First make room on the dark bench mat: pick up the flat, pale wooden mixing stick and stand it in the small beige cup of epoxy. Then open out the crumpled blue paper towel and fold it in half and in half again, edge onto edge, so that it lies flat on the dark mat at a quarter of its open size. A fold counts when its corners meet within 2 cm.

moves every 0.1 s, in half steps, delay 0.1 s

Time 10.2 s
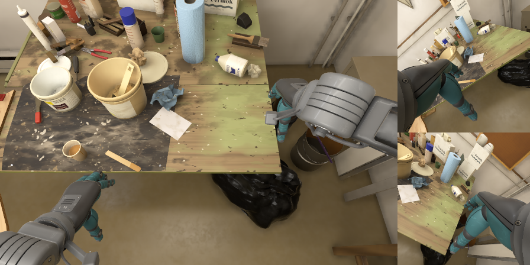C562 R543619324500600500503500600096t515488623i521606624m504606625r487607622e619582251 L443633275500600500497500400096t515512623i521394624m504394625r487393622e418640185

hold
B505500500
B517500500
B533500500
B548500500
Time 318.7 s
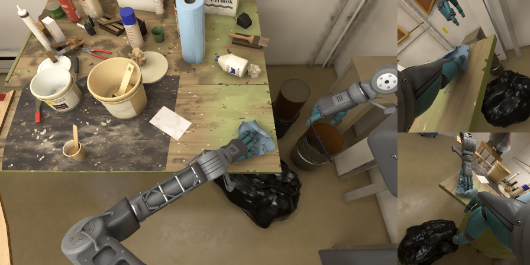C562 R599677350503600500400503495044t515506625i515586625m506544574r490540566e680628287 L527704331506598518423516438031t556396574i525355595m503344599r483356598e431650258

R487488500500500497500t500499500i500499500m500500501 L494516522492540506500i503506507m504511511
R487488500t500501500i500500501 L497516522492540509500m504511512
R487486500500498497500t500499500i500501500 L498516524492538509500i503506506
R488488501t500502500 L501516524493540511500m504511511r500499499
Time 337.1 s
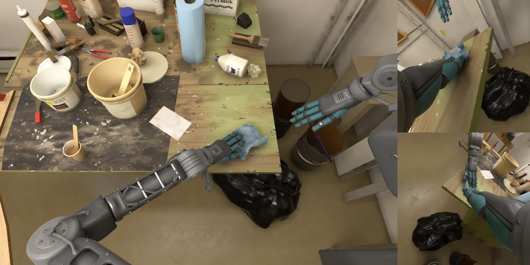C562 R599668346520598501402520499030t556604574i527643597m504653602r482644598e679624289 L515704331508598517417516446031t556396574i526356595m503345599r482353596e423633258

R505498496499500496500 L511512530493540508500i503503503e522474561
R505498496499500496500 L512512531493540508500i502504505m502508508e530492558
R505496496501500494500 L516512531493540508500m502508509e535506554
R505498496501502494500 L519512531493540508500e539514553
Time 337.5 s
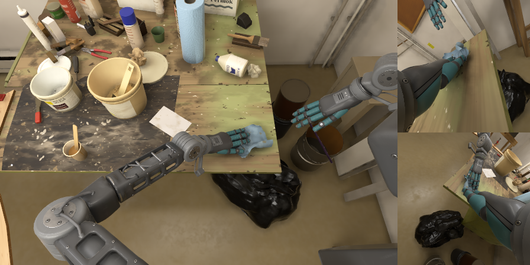C562 R600668345523597500403523499030t556604574i527643597m504653602r482644598e679624290 L516704337511598515407516467031t556396574i528355595m505345599r482353596e426630265

R504498495499502493500 L522512531495542509500i501505505e545518554
L523514533496542508500m501508509e550516557
R503496498501500494500 L527514532496542508500i501505505m501509510e556516558
R505498496501500494500 L530514532497540510500m501509510
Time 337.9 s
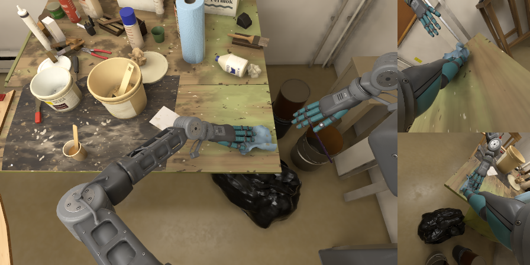C562 R601668345527596500404527500030t556604574i527643597m504653602r482644598e679623291 L520704344516598511402516493030t556396574i528356596m505345600r482353596e433634274

R505496496501500494500 L533514530497540510500i500505506m501510510
R505498496499500496500 L535514531499540511500
R505498496501500494500 L536514530499540511500m500510510
R505498496499500493500 L539514530500540513500i499504505m500510510
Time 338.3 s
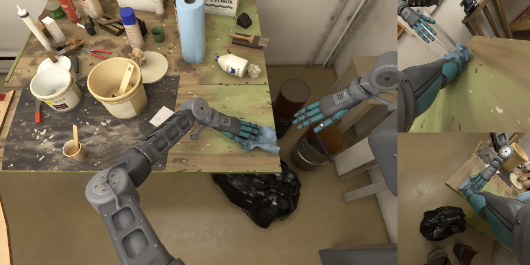C562 R601667344530595500405530500030t556604574i527643597m504653602r482644598e678623291 L526704351519598507403517519029t556396574i528357597m505347601r482353596e445638284

R505498496 L535516526501534512500m500510511
R504498495499500496500 L530516519501526512500i498504504
L519516511501518512500i498504505m500509510
R500500497 L511514504i498504504
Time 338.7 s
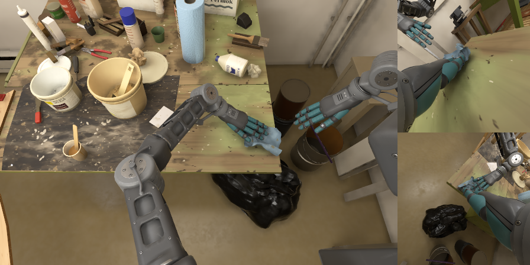C562 R602666344534594500406534500030t556604574i527643597m504653602r482644598e678623292 L532704356520598502410517540029t556396574i528357597m504346602r482353596e459639293

Li498503503
Li498504504
Li498503503m501509509
Li498503502m501508508
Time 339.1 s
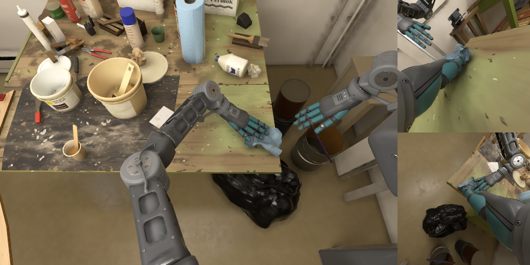C562 R602666344534594500406534500030t556604574i527643597m504653602r482644598e678623292 L533704357519598501411517542029t556396574i527358598m504347602r482353596e463639294

Li498503502
Li498503501m501509508
hold
Li498503501m501509509
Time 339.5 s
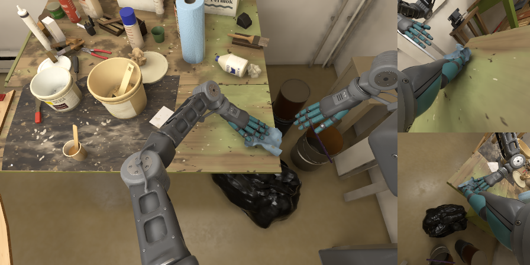C562 R602666344534594500406534500030t556604574i527643597m504653602r482644598e678623292 L533704357519598501411517542029t556396574i527357597m504347602r482353596e463639295

R502500499 Li498505503m501510510
Li498504503
Li498503503m501510511
R500502500 Li499502502
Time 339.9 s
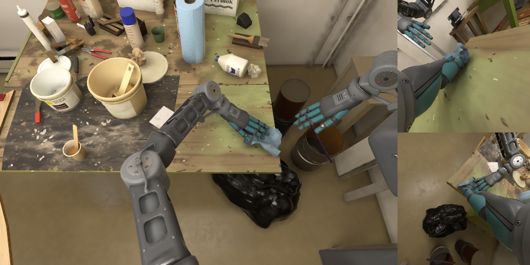C562 R602666344534594500406534500030t556604574i527643597m504653602r482644598e678623292 L533704357519598502411517542029t556396574i526358596m504346601r482353596e463639294

R488508501 Li499503504
R475518504 Li499502503
R459528506 L502514496i499503504
R453536508 Li499503504m501511511
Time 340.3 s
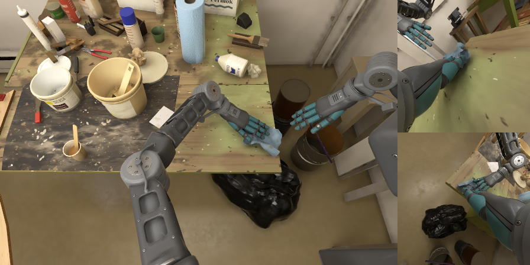C562 R599669345534594500406534500030t556604574i527643597m504653602r482644598e676623293 L533704357519598502411516542029t556396574i526357596m504346601r482353596e463639294

R452538507 Li500504505
R461540505 Li500504505
R477538503 Lm501512512
R493538501e496508501 Li500504505
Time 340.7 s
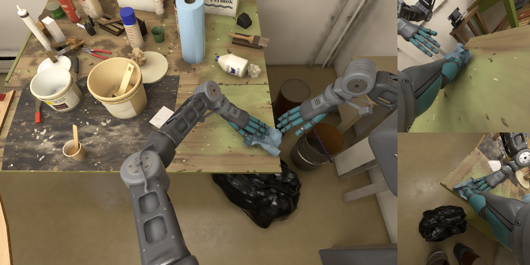C562 R590677347534594500406534500030t556604574i527643597m504653602r482644598e669628299 L533704357519598502411517542029t556396574i526357597m504346601r482353596e463639294

R504536499e504506495
R506534498501500502500e507506492
R510532497501500504500 Li501503504
R513528497499500506500
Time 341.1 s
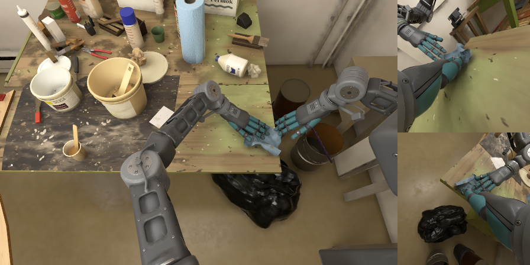C562 R590683347534594500406534500030t556604574i527643597m504653602r482644598e669629298 L533704357519598502411517542029t556396574i526357597m505346602r482353596e463639294

R516524498499500506500
R513524497499500506500 Li501503503
R514522499501500507500 Li501502502
R516520498501500507500
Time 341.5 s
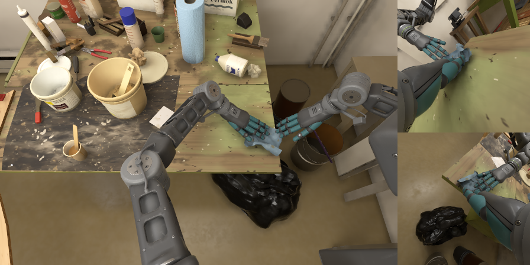C562 R593689347529596500404529500030t556604574i527643597m504653602r482644598e672631295 L533704357519598502411517542029t556396574i526357597m505346602r482353596e463639294

R513520497499500506500 Li501502503
R510520497499500506500 Lm500512512
R509522498 Li501502502
R507520499 Li500505506
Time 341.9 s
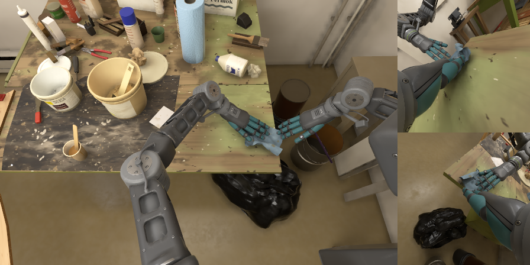C562 R595692347526597500403526500030t556604574i527643597m504654602r482644598e674632293 L533704357519598502411517541030t556396574i527356597m505346601r482353596e463639294

R503516498 Li500503502
R502514496
R502510496 Lm500512511
Rm500497502 Li500502502
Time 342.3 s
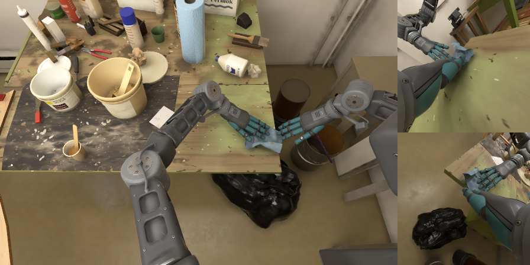C562 R596694347524597501403524500031t556604574i527643597m504656600r482644598e674633292 L533704357519598502411517542029t556396574i527357597m504347602r482353596e463639294

Rm500496503 Li500503503
Rm500496504 Li500503504
Rm500496505
hold
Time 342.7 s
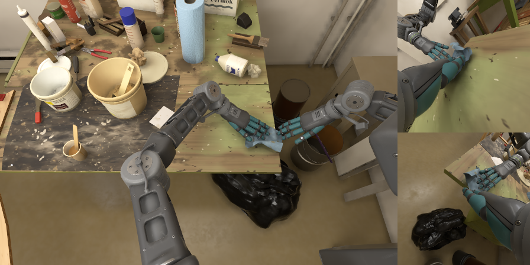C562 R596695347524597501403524500031t556604574i527643597m504655599r482644598e675633291 L533704357519598502411517542029t556396574i527357597m504346601r482353596e463639294

Rm500495506 Li500502503
Rm500495506 Lm501513512
Rm500495506
Rm500495506 Li501502502m501513513
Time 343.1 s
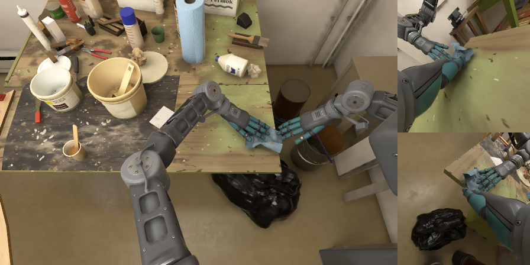C562 R596694347523597501403523500030t556604574i527643597m505655600r482644598e675633291 L533704357519598502411517542030t556396574i527356597m504346601r482353596e463639294

Rm500494507 L498518497m501514513
L493524498m501514514
L490526497m501514514
L485524497i500503503
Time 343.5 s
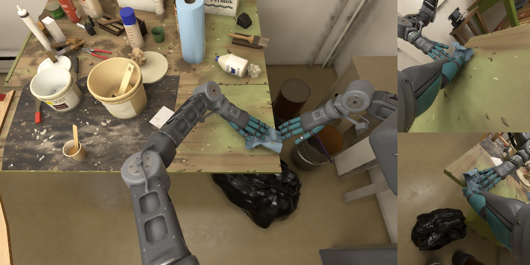C562 R596694347523597501403523500030t556604574i527643597m505654601r482644598e675633291 L533705357520598502411517542031t556396574i527355595m504345600r482353596e463639294

L481522495m501516516
L477520493i501506506m501517517
L472518494
Rm499499501 L472518494m503518518
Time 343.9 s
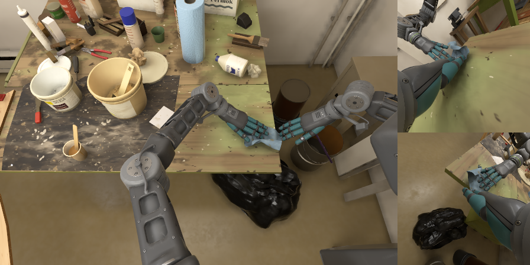C562 R596695347525597500403525500028t556604574i527643597m505650606r482644598e674633292 L532705357520598502411517541032t556396574i525354593m502343598r482353596e462640294

Rm500502498 L474520492i503507508m504519519e487488500
Rm500504496 L475520491i503508509e487488500
Rm500504496 L474520492m505520519e489496496
L473520491i504507507e489496496
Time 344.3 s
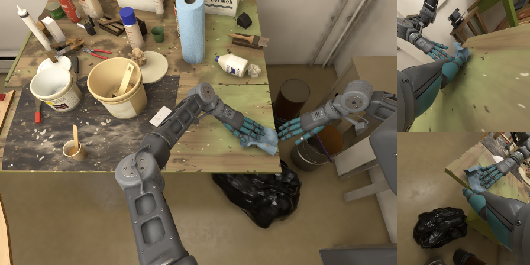C562 R596695347525597500403525500029t556604574i527643597m504652604r482644598e674633292 L528705356520598502410518541031t556396574i526355594m503344599r482353596e459638293

L473522491i504507508m505520519e489498496
Rm500500499 L474522492m505521519
L475522491i503507508
L478522492i503508509
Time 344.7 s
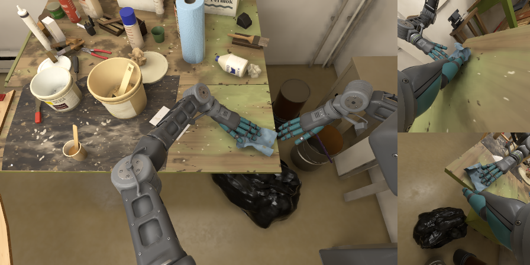C562 R596695347526597500403526500030t556604574i527643597m504653602r482644598e674633292 L525705356520598501410518541031t556396574i527355595m503345600r482353596e457639292

Lm505522519
hold
Rm500500501 Lm505523519
Lm505522519
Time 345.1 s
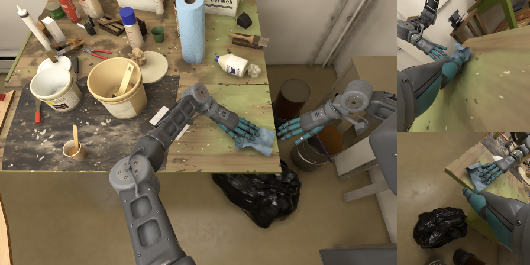C562 R596695347526597500403526500030t556604574i527643597m504654601r482644598e674633292 L524705356521598501410518541030t556396574i527356596m504346601r482353596e456639292

Lm505522519
L488524494m505522519
Rm500500499 L489522493
R502500496 L491518492m505523520
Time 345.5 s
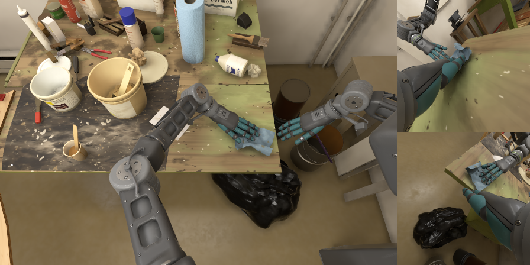C562 R596695347526597500403526500030t556604574i527643597m504653602r482644598e674633292 L524705356521598501410518541030t556396574i527356596m504346601r482353596e456639292

R505498496m500500499 L491514489504498515500
R508496497 L488512484504490515500
R509494495 L482514476504480512500i501506506
R510494497 L475516471504472512500i501506505
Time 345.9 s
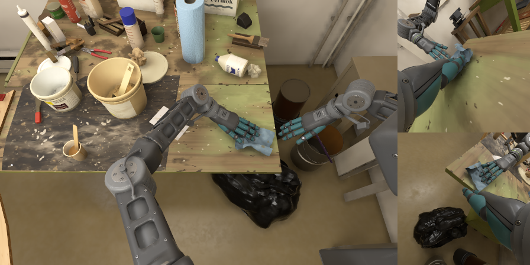C562 R597694347526597500403526500030t556604574i527643597m504653601r482644598e675633291 L524703354519598502408517536027t556396574i528358599m505348604r482353596e454638290

R510494497 L474518467503466510500i500506505m504520516
R512492499 L473518465501464512500i500504503e440484456
R510490497 L475520464501462512500m503519515
R510488497 L477518464501462512500i499503503m502518515
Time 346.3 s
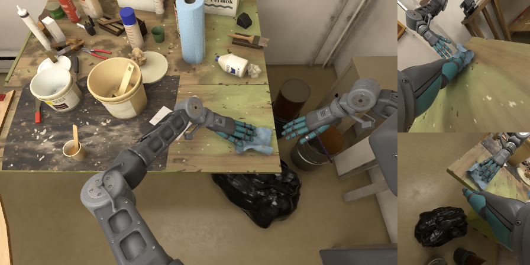C562 R600692346525597500403525500030t556604574i527643597m504653601r482644598e676632290 L520703349518598507402517513027t556396574i529360599m506349604r482353596e442637282

R509484495500502503500 L482520464500462510500i498502502m501518514
R509480495 L482518464500462510500m501518515
R508480497500504503500 L485518464499462511500i497502503m500517515
R508480497 L487518464497460510500i497502503m500517515e470470475
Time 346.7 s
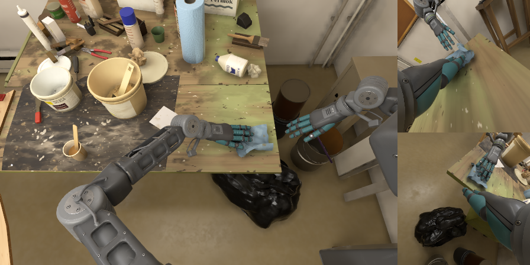C562 R602689346524597500403524501030t556604574i527643597m504653601r482644598e678630288 L518703343515598511402516487028t556396574i528358598m507348603r482353596e433634273

R508480497500502503500 L490518465497460510500e475468481
R509480495500502503500 L493516465496460508500m500518516e479472483
R508480497500502503500 L493516465496462508500i497503503m499518516
R508480497500502503500 L496516465495462509500
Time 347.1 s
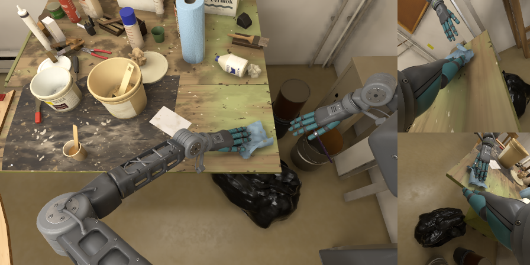C562 R604685345522597500403522503030t556604574i527643597m504653601r482644598e680629287 L517704337512598515409516462028t556396574i527357598m506347603r482353596e427629267

R508480497500502503500 L499516466495460509500m499517515
R509480495500504503500 L501516466493458508500i498502502
R509478495500504503500 L503516468493458508500
R509480495501502504500 L504516469493458508500m500516514
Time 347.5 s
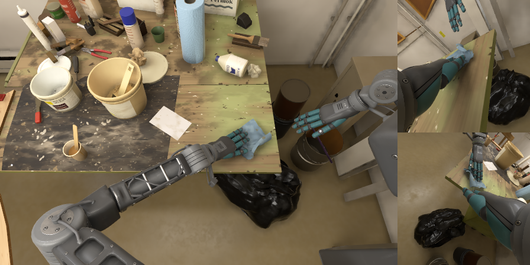C562 R605681345521598499402521505030t556604574i527643597m504653601r482644598e682627285 L519704331508598517422516440028t556396574i526358598m504347603r482353596e424632262

R509480495501502504500 L508516471493458508500i499501502
R509480495500502503500 L509516473495458506500
R508482497500502503500 L509516475494462505500i500501501m500516514
R506486498 L507514479492468506500
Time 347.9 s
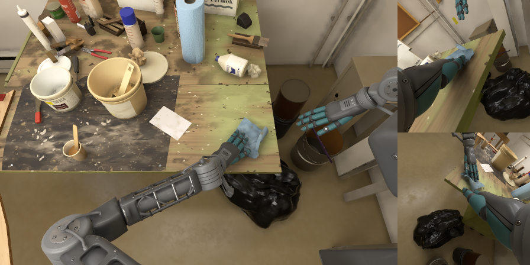C562 R607676344518598500402518506030t556604574i527643597m504653601r482644598e684625282 L521704326503598519442517420028t556396574i526357598m505348603r482353596e426642257

R503492498498502501500 L502514486492478506500
L498514491492488506500m499515513
hold
Li499500500m499514513
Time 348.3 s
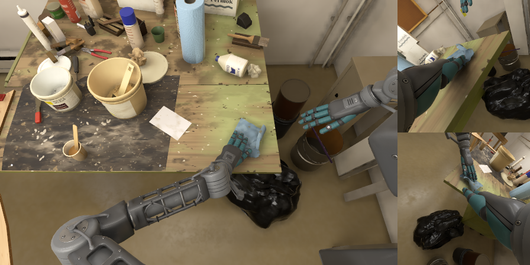C562 R608674344517598499402517507030t556604574i527643597m504653601r482644598e685624282 L522704325501598519450517415028t556396574i526357598m505348603r482353596e428645257

hold
hold
L494514495m498514513
Li500501500
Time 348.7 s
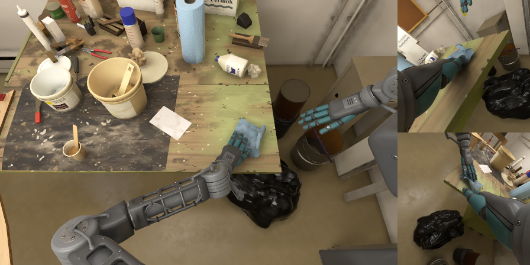C562 R608675344517598499402517507030t556604574i527643597m504653601r482644598e685624282 L522704325500598519450516415029t556396574i526357597m505347603r482353596e428645257

Li501500500m498514513
hold
hold
hold
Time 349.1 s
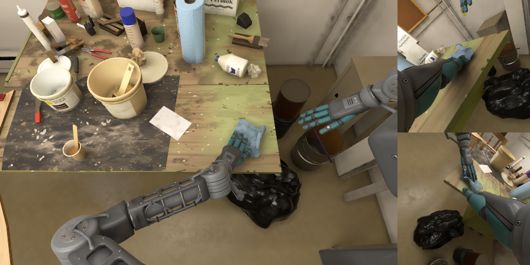C562 R608675344517598499402517507030t556604574i527643597m504653601r482644598e685624282 L522704325500598519449516415029t556396574i527357597m505347602r482353596e428645257

Lm497514513
Rt502499501i499499502m500500501 Lm497513513
Rt517484510i498492509m500495506r500499501
Rt522456528i497483516m500484514r502491509
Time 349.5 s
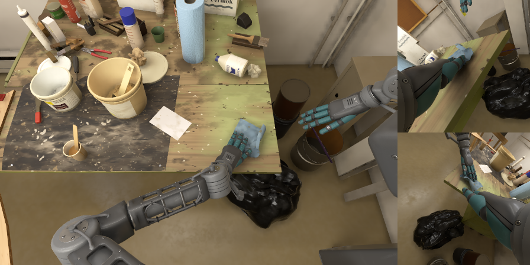C562 R608675344517598499402517507030t558603575i527643598m504654602r482644598e685624282 L522704325500598519449516415029t556396574i527357597m505347602r482353596e428645257

Rt503427543i495469523m500468520r504478517 Lm497513512
Rt461411541i496476516m500465517r504474518 Lm497512512
Rt441425522i498482509m500470509r503473514
Rt452456505i499490504m500484503r502484507 Lm497513512
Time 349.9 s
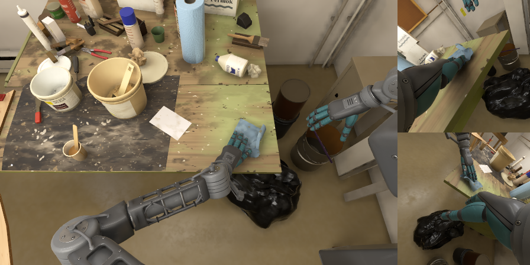C562 R608675344517598499402517507081t552519624i521613621m504618624r486620616e685624282 L522704325500598519449516415029t556396574i527357597m505346602r482353596e428645257

Rt477480497r501491504 Lm497512511
Rt491493498
Rt497497499 Lm497513512
Rr500499500
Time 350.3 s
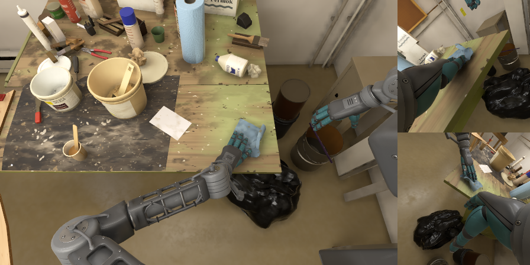C562 R608675344517598499402517507096t516488623i521606624m504607625r487608622e685624282 L522704325500598519449516415029t556396574i527356597m504347602r482353596e428645257

R497500500m500499500r500499500 L496508498
R494500499 L497502500
R493500501t500501501i500499501m500498500r500499500 L498492504
R490500500500498500500 L501480507e504486522
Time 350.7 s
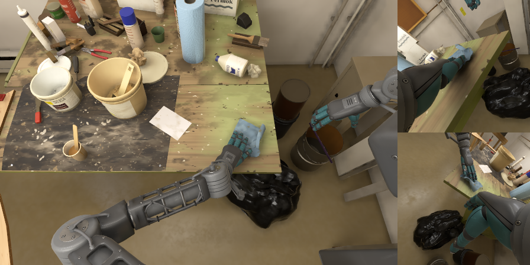C562 R607675344517598499402517507096t515488623i521606624m504606625r488607622e684624282 L522703325500598518449516415028t556396574i527357597m504348604r482353596e428645258

R490498500t500502501i500498501m500498500r500498500 L501470507491498505500
R488498501 L498460504491500505500
R488496501 L493456501491504505500m501500500
R488498501t500501500i500499500 L490456500492510503500m502492493
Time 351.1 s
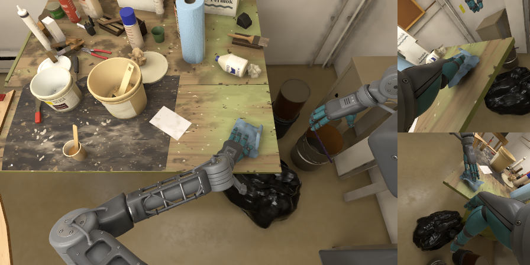C562 R605674345517598499402517506096t515490624i521604625m504604625r488604622e683625283 L522697326498599514449511414023t556396574i527357597m502359614r482353596e428641261

R490498500500498500500i500499500m500499500r500499500 L486464505494518502500m502490491
R490498500i500499500e495492509 L483472514497528502500m502491491
R488496501t500502501m500498500r500498500e496492508 L479480519497536502500
R488496501e496500505 L479484522498538501500
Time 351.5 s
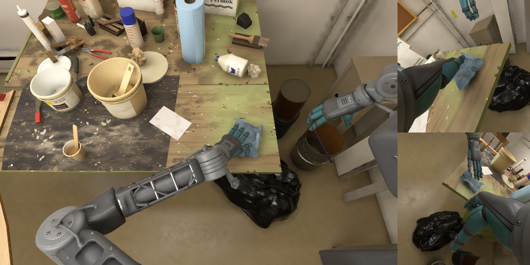C562 R603674345517598499402517505096t515491624i521602625m504603625r488603622e682625285 L519690327497599511437507423028t556396574i527357597m504348604r482353596e425635261

R488498501t500503501i500497501e495504506 L478486524498538501500m500499499
R490498500t499500500i500499500m500499500 L477486523498538501500
R488498501500498500500t500501500i500498500r500499500 L478484524500538500500
R488498501t500506501i500496501m500497500 L480484523500538500500
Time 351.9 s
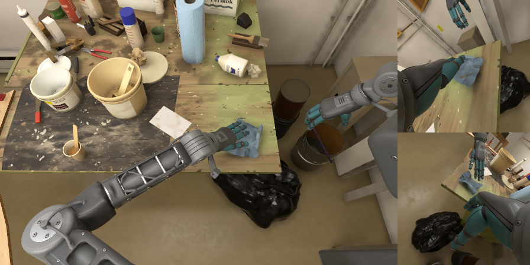C562 R601673345517598499402517505093t515493625i521600625m504602625r488602622e681625287 L515687333500599511417506445029t556396574i527357597m504347602r482353596e423627261

R488498501t500501500i500499500m500499500r500498500 L480486523498540501500
R490496500t500507501i500495501m500497500 L483488524498540501500
R490496500t500499500i500501500m500499500r500498500 L489492529500540500500
R488498501500498500500t500505500i500498500m500497500 L496500531500538500500
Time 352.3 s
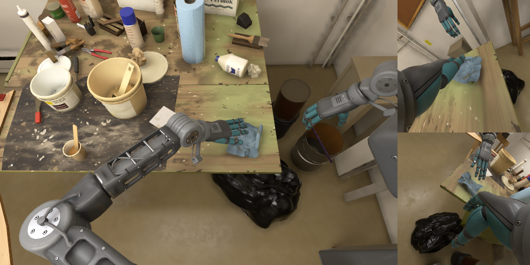C562 R598672345517598499402517504084t515499626i521597626m504599625r488600622e680625288 L511684338502599510405505469029t556396574i527357597m504347602r482353596e424626265

R488498501t500498499i500501499m500499500 L503506536499538498500e528508542
R488498501t500505500i500497500m500498500r500499500 L507508538499540498500
R488496501t500498499i500501499 L508508539499540498500
R490498500t500497499i500501500m499500500r500499500 L508508539500538500500
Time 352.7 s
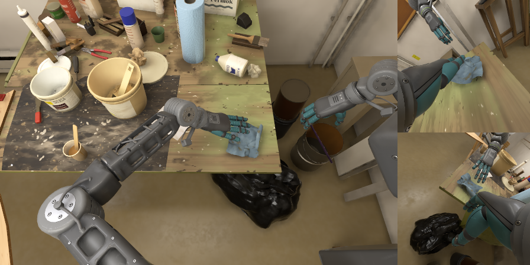C562 R596672345517598499402517503081t515501625i521596626m504597625r488599622e679625290 L512685345506599508400507496029t556396574i527357597m504347602r482353596e431628273

R491498502t500496499i500501499m500499500r500498500 L508508539500538500500
R490498500500498500500 L508508539502538499500
R488496501t500501500i500499500m500499500 L508508539500538497500
R488496501t500501500 L507510538499538498500
